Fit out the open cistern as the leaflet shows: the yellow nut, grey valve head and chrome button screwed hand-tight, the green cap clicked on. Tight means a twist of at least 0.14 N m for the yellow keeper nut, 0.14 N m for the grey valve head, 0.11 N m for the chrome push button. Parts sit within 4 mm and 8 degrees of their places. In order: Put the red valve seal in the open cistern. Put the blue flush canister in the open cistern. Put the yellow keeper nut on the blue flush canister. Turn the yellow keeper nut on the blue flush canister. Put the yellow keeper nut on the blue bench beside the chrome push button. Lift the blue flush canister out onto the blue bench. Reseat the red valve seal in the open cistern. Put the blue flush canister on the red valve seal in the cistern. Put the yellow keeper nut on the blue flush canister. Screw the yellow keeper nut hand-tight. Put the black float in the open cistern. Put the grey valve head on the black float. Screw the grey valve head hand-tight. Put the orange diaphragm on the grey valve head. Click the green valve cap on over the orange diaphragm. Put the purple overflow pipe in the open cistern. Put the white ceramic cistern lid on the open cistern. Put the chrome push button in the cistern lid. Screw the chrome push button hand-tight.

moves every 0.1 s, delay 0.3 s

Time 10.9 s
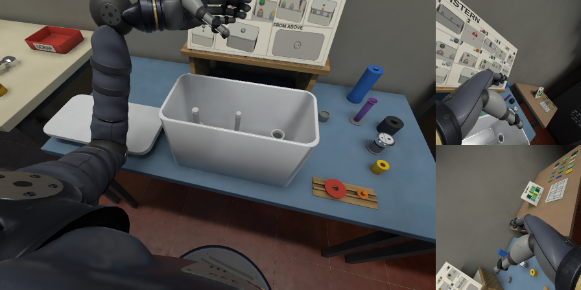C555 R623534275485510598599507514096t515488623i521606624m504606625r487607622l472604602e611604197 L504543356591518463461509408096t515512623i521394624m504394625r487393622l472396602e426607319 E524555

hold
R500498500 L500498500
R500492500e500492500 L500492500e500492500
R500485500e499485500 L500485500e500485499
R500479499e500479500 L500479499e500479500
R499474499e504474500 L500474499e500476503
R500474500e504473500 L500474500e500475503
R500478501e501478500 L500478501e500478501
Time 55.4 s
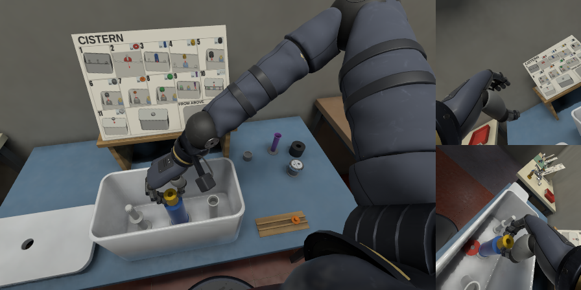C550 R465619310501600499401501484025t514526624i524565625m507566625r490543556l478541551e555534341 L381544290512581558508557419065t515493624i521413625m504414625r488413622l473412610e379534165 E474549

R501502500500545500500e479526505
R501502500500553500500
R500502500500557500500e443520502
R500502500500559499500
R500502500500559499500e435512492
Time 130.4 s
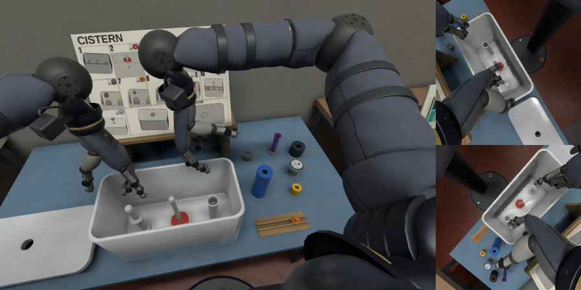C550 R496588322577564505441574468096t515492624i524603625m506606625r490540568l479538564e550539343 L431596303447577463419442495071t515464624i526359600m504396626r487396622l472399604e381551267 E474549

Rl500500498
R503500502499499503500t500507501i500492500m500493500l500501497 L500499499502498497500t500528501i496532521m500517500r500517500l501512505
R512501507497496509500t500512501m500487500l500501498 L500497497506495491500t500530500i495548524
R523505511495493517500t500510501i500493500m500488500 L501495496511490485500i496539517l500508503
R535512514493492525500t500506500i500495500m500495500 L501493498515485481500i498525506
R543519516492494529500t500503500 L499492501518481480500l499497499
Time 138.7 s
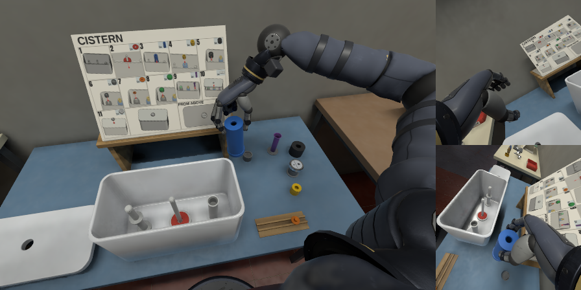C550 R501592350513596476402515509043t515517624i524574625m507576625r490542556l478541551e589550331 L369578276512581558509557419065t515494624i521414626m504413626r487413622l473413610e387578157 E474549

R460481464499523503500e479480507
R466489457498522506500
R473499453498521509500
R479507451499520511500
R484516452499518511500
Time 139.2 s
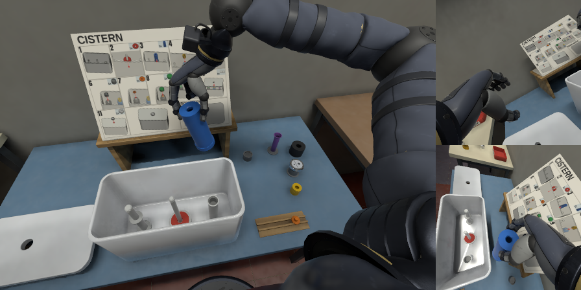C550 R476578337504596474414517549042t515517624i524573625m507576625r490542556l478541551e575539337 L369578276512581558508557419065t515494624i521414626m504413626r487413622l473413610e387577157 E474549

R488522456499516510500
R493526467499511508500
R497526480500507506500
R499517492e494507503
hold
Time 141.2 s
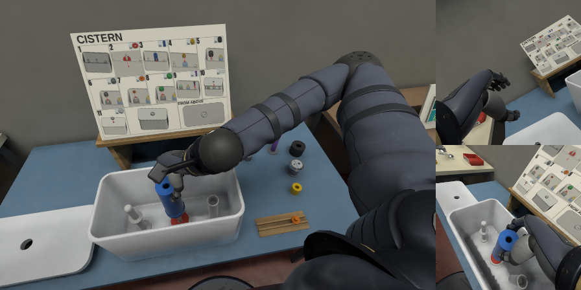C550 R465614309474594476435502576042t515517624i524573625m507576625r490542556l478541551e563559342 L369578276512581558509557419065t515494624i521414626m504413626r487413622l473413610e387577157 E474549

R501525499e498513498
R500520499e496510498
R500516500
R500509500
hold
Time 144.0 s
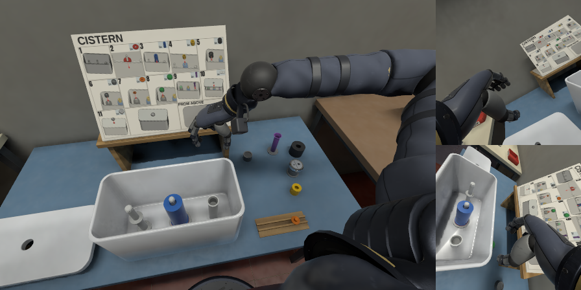C550 R497605343505600507402503519062t515508624i524586626m507585625r490540566l478539560e599548323 L369578276512581558509557419065t515494624i521414626m504413626r487413622l473413610e387578156 E474549

R552522505503484501500
R552525502501484501500
R552528500500485501500
R553531497499484501500e511506476
R553533494497483500500e507505483
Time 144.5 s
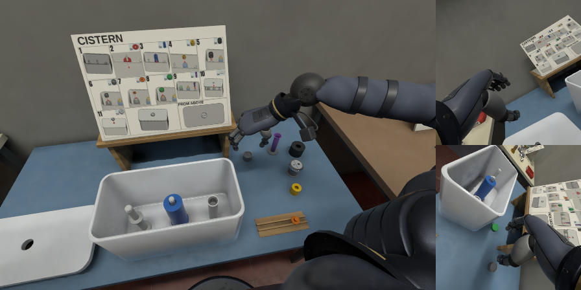C550 R525616348498599515401499489062t515508624i524586626m507585625r490540566l478539560e616555303 L369578276512581558509557419065t515494624i521414626m504413626r487413622l473413610e387578157 E474549

R551536491496483499500e503503491
R548539489495484497500e499501499
R543543487494484495500e496501508
R536544486494485495500
R525539488495488495500
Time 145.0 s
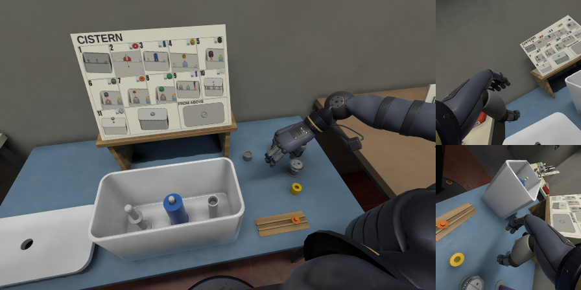C550 R552633345493599509408497461062t515508624i524586626m507585625r490540566l478539560e620556295 L369578276512581558508557419065t515494624i521414626m504413626r487413622l473413610e387577157 E474549

R514530492497493496500
R506517497499497498500
R501506499500499499500
R500500500
hold
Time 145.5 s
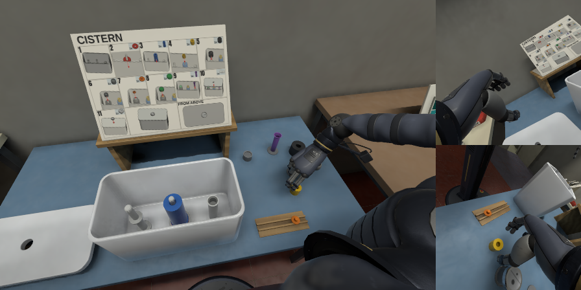C550 R567653338500600500418499443062t515508624i524586626m507585625r490540566l478539560e616557302 L369578276512581558509557419065t515494624i521414626m504413626r487413622l473413610e387577156 E474549

hold
hold
R499508500t500505500i500495500m500495500
R499516499
R499519499t500501500i500500499m500499500
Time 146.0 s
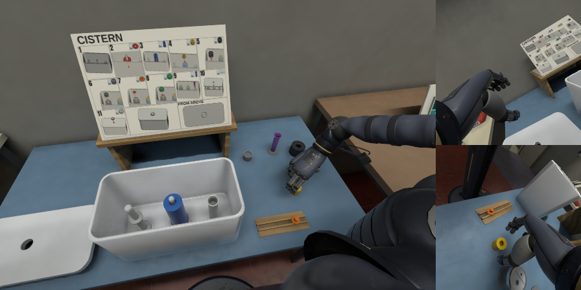C550 R567653338500600500418500443062t515508624i524586626m507585625r490540566l478539560e616557302 L369578276512581558509557419065t515494624i521414626m504413626r487413622l473413610e387577157 E474549

R499516500t500507500i500497500m500497500l500500499
R500510500t500501500i500499500m500499500l501500500
Rt500507499i500495500m500495499r500500499l501500499
Rt500498500i500499500m500501500r500500501l501500500
Ri500501500
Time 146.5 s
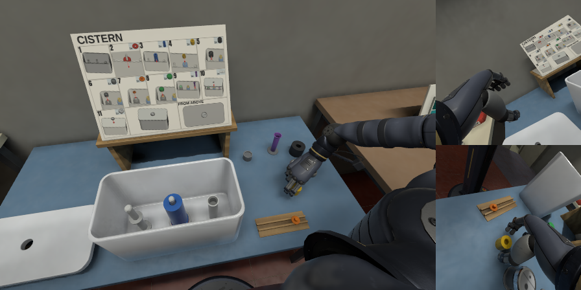C550 R567661338500600500418500443050t515515625i524580625m507580625r490540566l479539559e613558307 L369578276512581558509557419065t515494624i521414626m504413626r487413622l473413610e387577156 E474549

Rt500503500i500496500m500496500r500500501
R501501500t500512500i500488500m500488500
R501502500t500512500i500488500m500488500
Rt500511500i500488500m500488500
Rt500501500i500499500m500499500
Rt500507498i499498499m500498498r500501498l500500499
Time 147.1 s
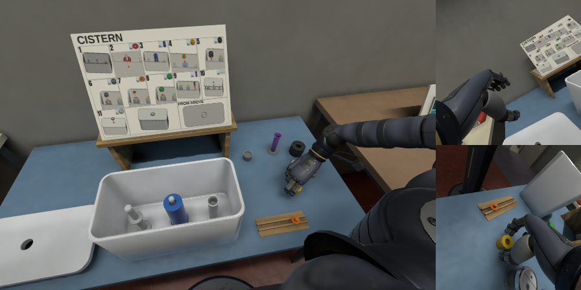C550 R567661338500600500418500443034t515522624i524571625m507571625r490540566l479539559e613558307 L369578276512581558509557419065t515494624i521414626m504413626r487413622l473413610e387577157 E474549

Rt501514496i499496498m499495497r500500497l500500497
Rt501516495i499494498m499493497r500500497
Rt501516496i499491498m499491497r500500497l501500497
R500499500t501515496r500500497
R500493500r500500497l500500498
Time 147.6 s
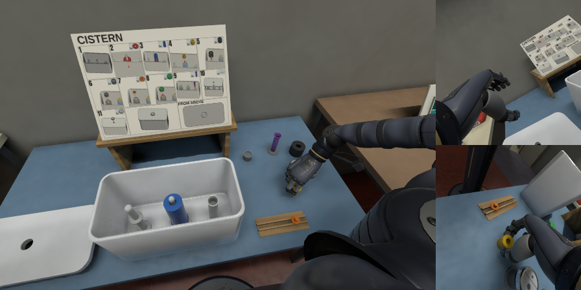C550 R567662338500600500418500443026t515527624i523567625m506568625r490540564l479539557e613558307 L369578276512581558509557419065t515494624i521414626m504413626r487413622l473413610e387577157 E474549

R500485500r500500497l500500498
R496474499500499500500
R490466498r500501497l500501498
R483462498499499499500
R479463497499498498500
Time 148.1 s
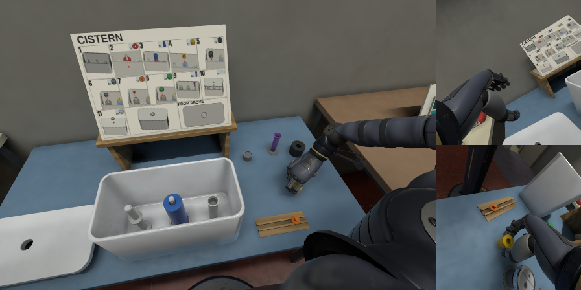C550 R567657338500600500418500443025t515527624i523567625m506568625r490540559l479539554e615557304 L369578276512581558509557419065t515494624i521414626m504413626r487413622l473413610e387577156 E474549

R480471497r499501499l500501499
R485480498499498499500
R491489499
Rr500502499l500501499
hold
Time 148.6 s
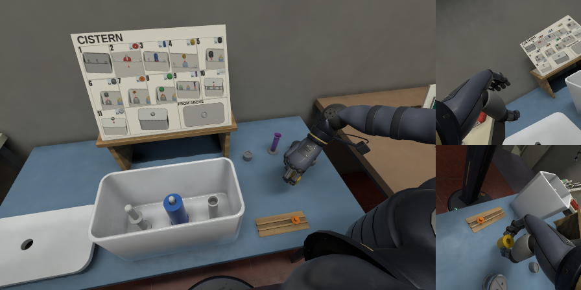C550 R558639337502600500420502441025t515527624i523567625m506568625r490541557l479541552e617556300 L369578276512581558509557419065t515494624i521414626m504413626r487413622l473413610e387577157 E474549

hold
R489488498
R477474497500499499500
R465462495501496498500
R458456493501493498500
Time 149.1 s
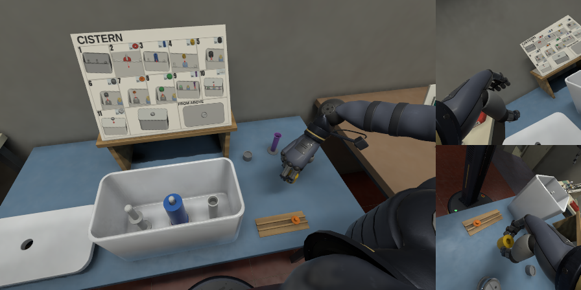C550 R555636336502600499420501440025t515527624i523566625m506568625r490543556l478542551e617556300 L369578276512581558508557419065t515494624i521414626m504413626r487413622l473413610e387577157 E474549

R454454491502490498500
R453456490502487497500
R451458486502484498500
R450462482503482498500
R448470478503480499500
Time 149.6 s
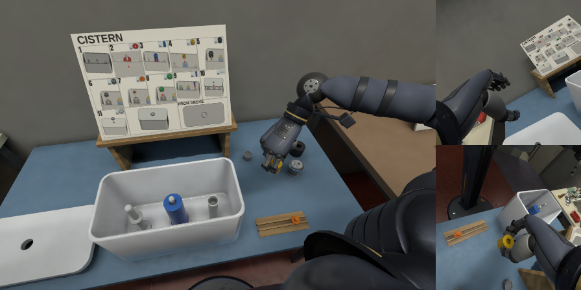C550 R533613333507600503430507429025t515527624i523566625m506568625r490543556l478542551e610553311 L369578276512581558509557419065t515494624i521414626m504413626r487413622l473413610e387577157 E474549

R445478475502478501500e448484541
R443488474500478502500e440486539
R441497475498480502500e435490535
R440506477496482502500e431499530
R440512480495485501500e428503523
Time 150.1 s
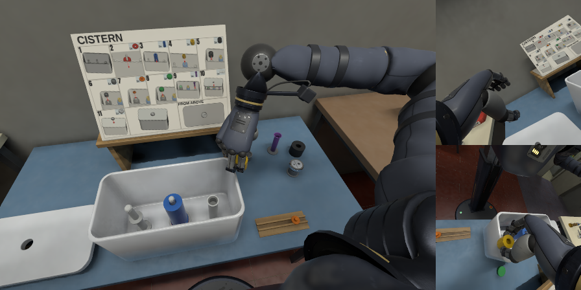C550 R504599321505599510462511408025t515527624i523566625m506568625r490543556l478542551e585546333 L369578276511581558508557419065t515494624i521414626m504413626r487413622l473413610e387577157 E474549

R440518484495488501500e428509516
R444522487495490501500e433515509
R458524492496493501500
R474523496497496500500t500515496m501492498
R489515500
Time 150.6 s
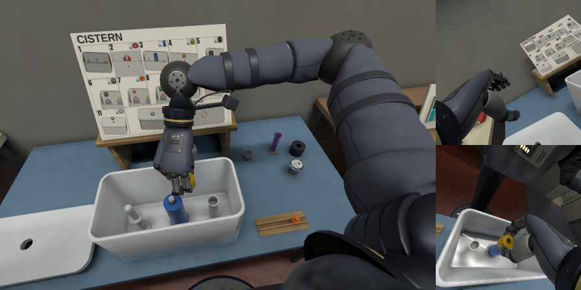C550 R473605310503600502488502401025t515527624i523566625m506568625r490543556l478542551e548548344 L369578276512581558509557419065t515494624i521414626m504413626r487413622l473413610e387577157 E474549

hold
hold
hold
R500504500500500501500
R501509501
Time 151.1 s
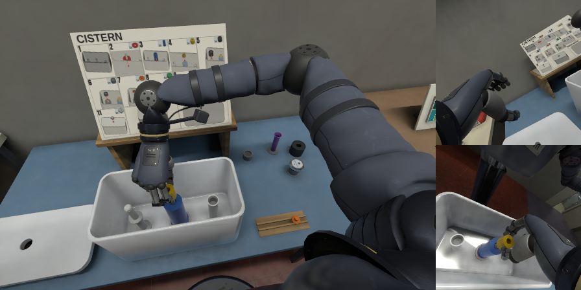C550 R465612309503600499491500400025t514527624i524566625m507568625r490543556l478542551e539552344 L369577276512581558508557419065t515494624i521414626m504413626r487413622l473413610e386577157 E474549

R501511501500500501500
R501510501
R501510500
R500510500
R500506500
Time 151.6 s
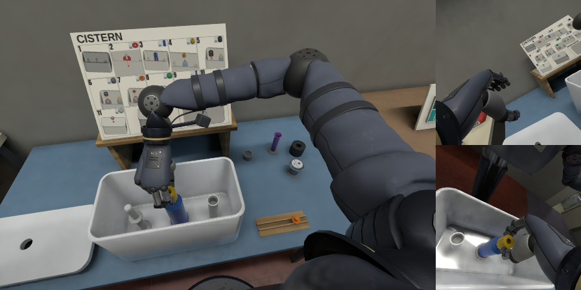C550 R466616310501600499491500400025t514527624i524566625m507568625r490543556l478542551e540555344 L369577276512581558509557419065t515494624i521414626m504413626r487413622l473413610e387577157 E474549

Rt503515496m499491497
hold
hold
R500503500500515500500e513495501
R501503500500532500500 Le501497499
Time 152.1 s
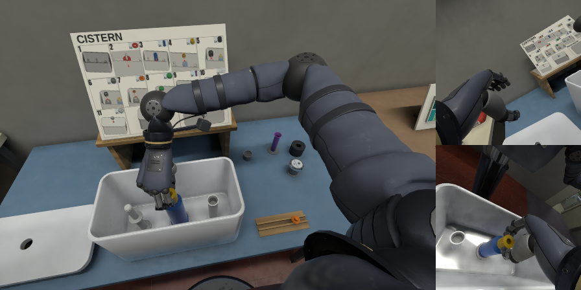C550 R466618310501600499491499400025t514527624i524566625m506568625r490543556l478542551e540556344 L369577276512581558509557419065t515494624i521414626m504413626r487413622l473413610e387577157 E474549

R501503500500544500500
R501503500500549500500
R501503500500545500500e528482496
R501503500500538500500
R501503501500534500500e509472496
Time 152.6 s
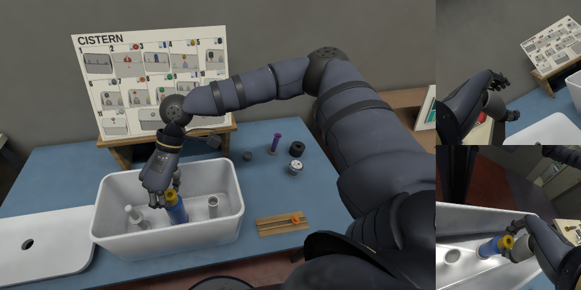C550 R465619310501600499438500421025t515526624i524566625m506567625r490543556l478542551e553552344 L369578276512581558508557419065t515494624i521414626m504413626r487413622l473413610e387577157 E474549

R501503500500531500500
R501502500500528500500e498475497
R501502500499526500500
R501503500499526499500
R501502499500530499500
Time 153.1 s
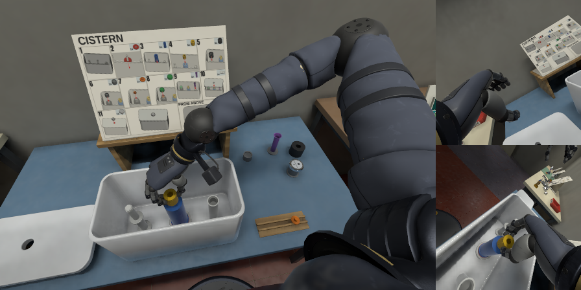C550 R465619309500600499404500471025t515527624i524566625m506568625r490543556l478542551e557538342 L369578276512581558508557419065t515494624i521414626m504413626r487413622l473413610e387577157 E474549

R501502499500537500500
R501502500500543500500e486527505
R500502500500548500500
R500502499500553500500e451519504
R500502500500555500500
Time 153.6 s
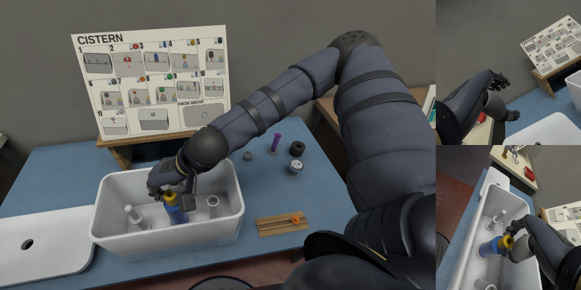C550 R465619309499600498405500531025t515527624i524566625m506568625r490543556l478542551e556548343 L369578276512581558509557419065t515494624i521414626m504413626r487413622l473413610e387577157 E474549

R500502500501554499500e438520496
R500501499501549499500e442505493
R500501499500540499500e451489491
R500501499500525499500e471487493
hold
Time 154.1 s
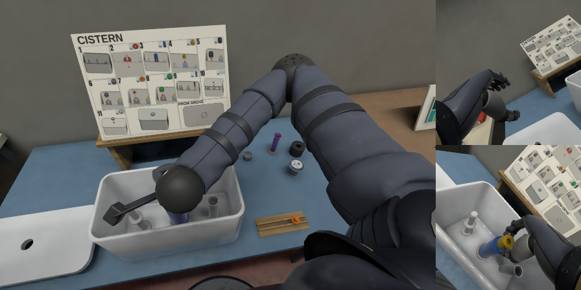C550 R465618309498600500470500595025t515527624i524566625m506568625r490543556l478542551e528556343 L369578276512581558509557419065t515494624i521414626m504413626r487413622l473413610e387577157 E474549

hold
hold
R501501499500499500500t502512497i499494498m500493498e498494499
R501501499500496500500t501505499i500498499m500497499e500490499
R501501499500492500500t500499500i500501500m500501500e503485500
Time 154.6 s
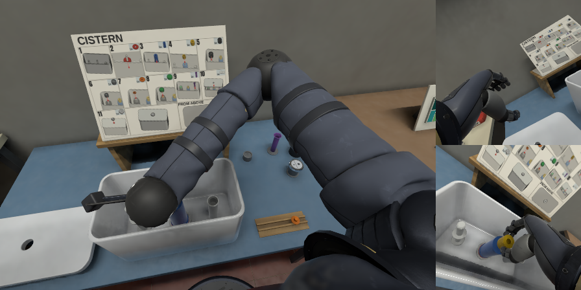C550 R465619309498600500491500600025t515527624i524566625m506568625r490543556l478542551e521553341 L369579276512581558509557419065t515494624i521414626m504413626r487413622l473413610e387577156 E474549

R501501499499485499500t499498500i500502500m500502500
R500501500498469496500t499497500i500502500m500503500
R500501501496454493500t499496500i500503500m500504500
R500498501497447492500t500494500i500506500m500505500r500499502l500499501
R500498500498446492500r500498506l501498505e540481502
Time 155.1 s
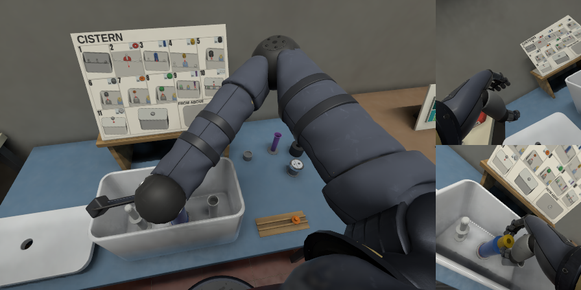C550 R465619309501600499465501594030t515525624i524569625m506571625r490543556l478542551e526546342 L369578276512581558509557419065t515494624i521414626m504413626r487413622l473413610e387577157 E474549

R499498500500446492500m500502500r500499504l500498504
R498498500502446492500r500497504l501499506
R499498499503449493500r500498504e508477495
R499498499504452494500l501499504
R500499499503455496500
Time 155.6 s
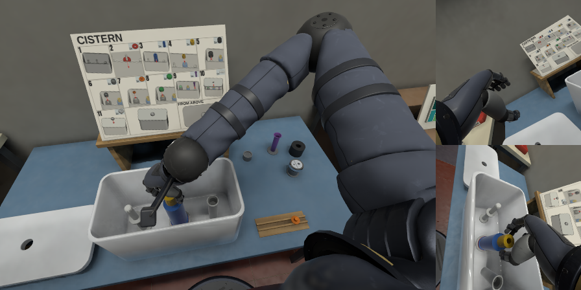C550 R465619309517598507404515523041t515519624i524575625m506576625r490541561l478540556e543537342 L369578276512581558509557419065t515494624i521414626m504413626r487413622l473413610e387577157 E474549

R501499500501459499500r500501501l500500501
R501499500500461500500r500501501
R501500500500461500500r500501501e508523506
R501500500500461501500e513545510
R502500501499461500500e511550509
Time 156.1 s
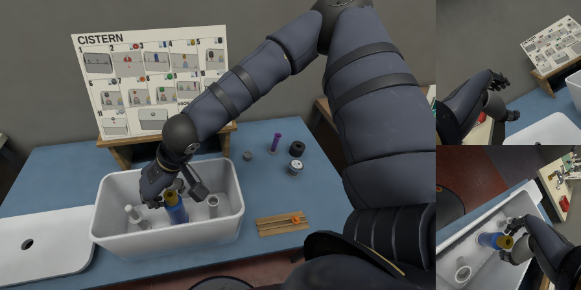C550 R465618309510597523417521448042t515519624i524575625m506576625r490540565l479539560e544530341 L369578276512581558509557419065t515494624i521414626m504413626r487413622l473413610e387577157 E474549

R503500501500461500500e499538504
R502501500500467500500
R500500500500481500500
hold
R500500500
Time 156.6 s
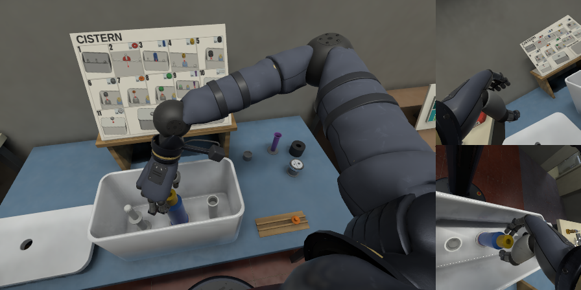C550 R465617309493597524469521407042t515519624i524575625m506576625r490540566l479539560e546549344 L369577276512581558509557419065t515494624i521414626m504413626r487413622l473413610e386577156 E474549

hold
Rt500505500i500495500m500494500
R500500500500502500500t500511500i500489500m500488500
R500500500500503500500t500511500i500489500m500488500
R500500500500504500500t500505501i500499500m500495500
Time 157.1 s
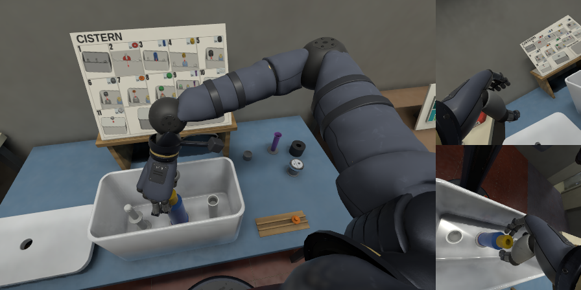C550 R465617309492597523474521406039t515520624i524574625m506574625r490540566l479539560e545549344 L369577276512581558508557419065t515494624i521414626m504413626r487413622l473413610e386577157 E474549

R500500500501505500500t501503499i499499499m500499498
R500501501500508500500t502510497i499496498m500496497r500500498l500500497
R500501501500514500500t502517495i499492498m499492497r500500497l501500497
R499500500500528500500r500500497
R499500500500541500500i499491498m499491497r500500497l501501497e505484498
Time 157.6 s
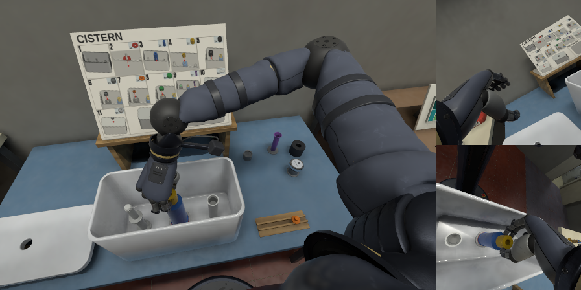C550 R465617309494597524466521408028t515525624i524569625m507568625r490540565l479539559e546549344 L369577276512581558509557419065t515494624i521414626m504413626r487413622l473413610e387577157 E474549

R499500500500545500500r500500497
R499500500500545500500r500500497l500500498e500495499
R499500501501545500500r500500497l500500498
R499500501501546500500
R499500501500547500500r500501498l500501498
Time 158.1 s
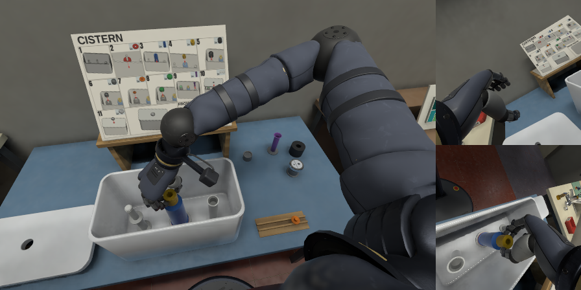C550 R465618310511597523416521451027t515526624i524568625m506567625r490540560l479540555e549544344 L369578276512581558509557419065t515494624i521414626m504413626r487413622l473413610e387577157 E474549

R499500501500550500500
R499500502501553500500
R500500502501554500500t502516496r499501499l500501499e467506498
R500500502500554499500
R500500502500554499500
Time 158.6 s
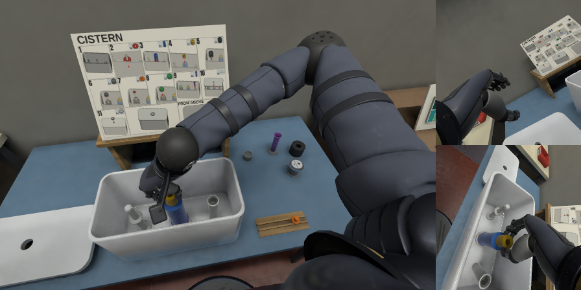C550 R465618310524597505409521535027t515526624i524568625m506567625r491541557l479541552e540547344 L369578276512581558509557419065t515494624i521414626m504413626r487413622l473413610e387577157 E474549

R501500502500554499500m501493498r500501499e469508495
R501500501500553499500e471500494
R501500501500553499500e472488492
R501500501500554499500e477492493
R502500500500552499500e484493495
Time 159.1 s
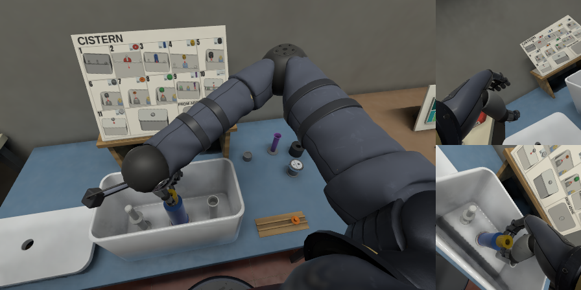C550 R465619310518597482480521596027t515525624i524567625m507567625r490542556l478542551e525551342 L369579276512581558508557419065t515494624i521414626m504413626r487413622l473413610e387577156 E474549

R502500500499545499500e489495496
R501500500499535499500
R500500500499519499500
hold
hold
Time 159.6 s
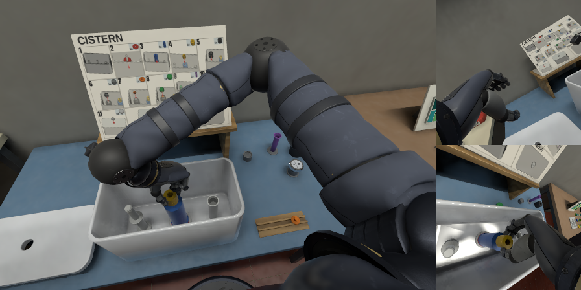C550 R465619310499597475559521578027t514525624i524567625m507567625r490542556l478542551e517548339 L369578276512581558509557419065t515494624i521414626m504413626r487413622l473413610e387577157 E474549

R500500500500499500500t502511497i499495499m500495498
R500500500500497500500t500503500i500499500m500499500
R499500500499492500500t500499500i500501500m500501500
R499500500499484500500t500498500i500502500m500503500
R499500500500469501500t500497500i500503500m500504500e503492500
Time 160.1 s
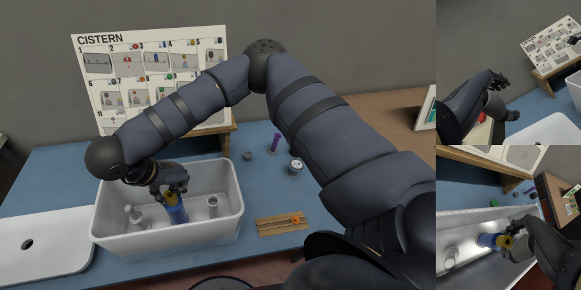C550 R465619310499597476561520576028t514525624i524568625m507567625r490542556l478542551e517548339 L369578276512581558509557419065t515494624i521414626m504413626r487413622l473413610e387577157 E474549

R498500499500455501500t500495500i500505500m500506500r500500501l500500501
R498500498500448500500m500505500r500500503l501498503e511487502
R499500498500447500500t501497500i499503500r500499503l500499503
R500499499500447500500r500498506l501497504
R500500499500447500500l501498503e524491504
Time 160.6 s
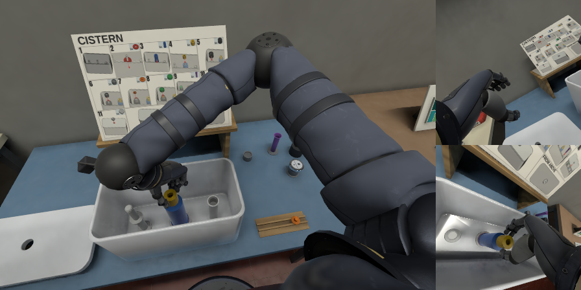C550 R465619310513597479504521598039t514519624i524573625m507574625r490542558l478541552e520544340 L369578276512581558509557419065t515494624i521414626m504413626r487413622l473413610e387577157 E474549

R500500498500447500500i500501500r500499504l501498503
R500500498500447500500l500500502
R501500498499447500500r500500502e533495503
R501500498499447500500r500500502l500501501
R501499498499448501500l500501501e525492499
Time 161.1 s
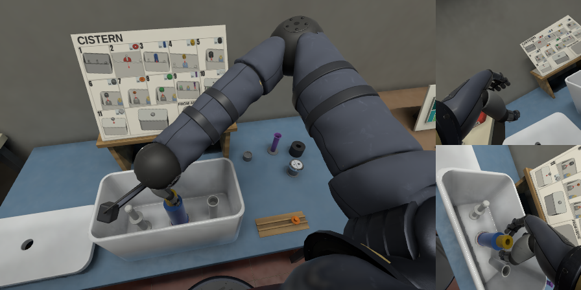C550 R465619310526597500421521558042t515518624i524575625m507575625r490540564l479538558e533540342 L369578276512581558508557419065t515494624i521414626m504413626r487413622l473413610e387577157 E474549

R501500499499450501500e519486498
R501500500499454501500l500500501
R501500500500458500500
R502500500500460500500
R501500500499461500500e507519504
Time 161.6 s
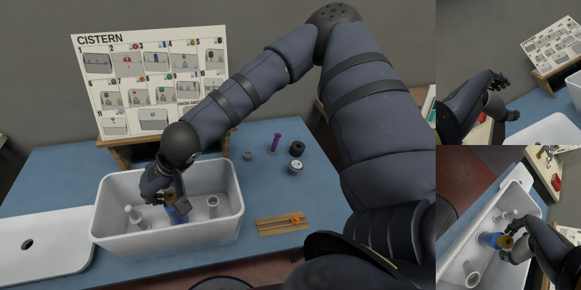C550 R465619309515597520407521470042t515518624i524575625m507575625r490540566l478539559e544534342 L369578276512581558508557419065t515494624i521414626m504413626r487413622l473413610e387577157 E474549

R501500500499461500500e509538507
R502500500500461500500e504540506
R502500501500462500500
R501500500500471500500
R500500499500486500500
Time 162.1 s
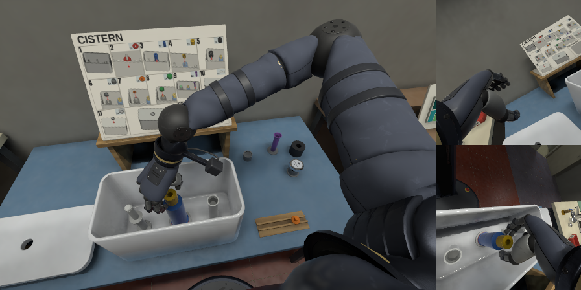C550 R465618309498597525450521416042t515518624i524575625m507575625r490540566l478539560e547546344 L369578276512581558508557419065t515494624i521414626m504413626r487413622l473413610e387577156 E474549

R499500500500496500500
hold
hold
R501500500500502500500t500509500i500492500m500492500
R500500500500503500500t500512500i500489500m500488500
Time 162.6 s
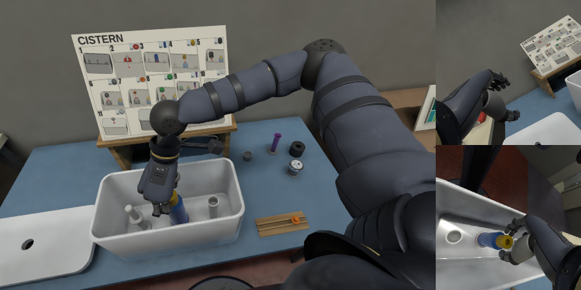C550 R465619309492597523474521406042t515518624i524575625m507575625r490540566l478539560e545550344 L369578276512581558509557419065t515494624i521414626m504413626r487413622l473413610e387577157 E474549

R500500500500503500500t500512500i500488500m500489500
R500500500501504500500t500503499i500500499m499499499
R500500501501507500500t501510497i499498499m499497498r500500498l501501498
R500500501500513500500t502517495i499495498m499494497r500500497
R499500500500526500500i499493498m500493497r500500497l501500497e506489499
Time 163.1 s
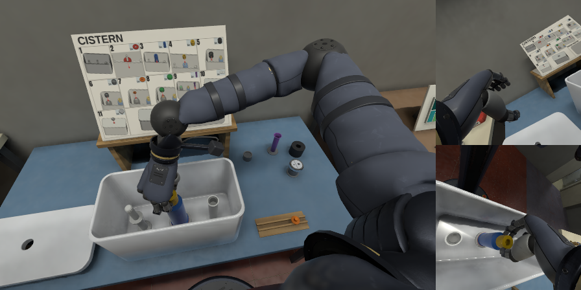C550 R465619309493597525469521407029t515525625i524569625m506568626r490540566l478539560e546549344 L369578276512581558509557419065t515494624i521414626m504413626r487413622l473413610e387577157 E474549

R499500500500539500500t502516496i499490498m500491497r500500497l500500498
R498500500500544500500r500500497l500500498
R499500500500544500500r500500497l500500498e502494499
R499500501500543500500i498491498r500500497l501501498
R499500501500545500500
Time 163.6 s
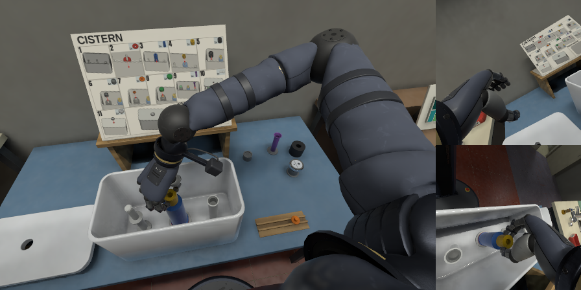C550 R465619310506597524427521435026t515526624i524568625m506568625r490540562l479540556e548544344 L369578276512581558509557419065t515494624i521414626m504413626r487413622l473413610e387577157 E474549

R499500501501546500500t502517495r500501497l500501498
R499500501501549500500
R499500502500552500500
R500500502500554500500r499501499l500501498
R500500502500554499500e467506498
